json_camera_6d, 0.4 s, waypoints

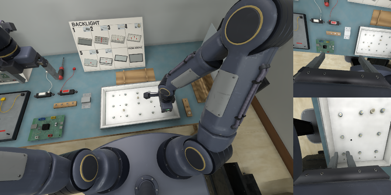R 86 56 722, 0 47 88, -14 -87 47, 26. L -397 -73 494, 0 47 88, 99 -13 7, 110. Base. Head -8 62. Camera 736, 0 -47 -88
{"right": {"position": [0.086, 0.056, 0.722], "rotation": [-0.991, 0.119, -0.067, -0.136, -0.872, 0.470], "gripper": 0.026}, "left": {"position": [-0.397, -0.073, 0.494], "rotation": [-0.148, -0.872, 0.467, 0.989, -0.131, 0.069], "gripper": 0.110}, "base": [0.000, 0.000, 0.000], "head": [-0.148, 1.079]}

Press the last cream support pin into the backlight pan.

{"right": {"position": [0.235, 0.067, 0.728], "rotation": [-0.991, 0.122, -0.061, -0.136, -0.872, 0.471], "gripper": 0.026}, "left": {"position": [-0.396, -0.073, 0.494], "rotation": [-0.148, -0.872, 0.467, 0.989, -0.130, 0.070], "gripper": 0.110}, "base": [0.000, 0.000, 0.000], "head": [-0.147, 1.078]}
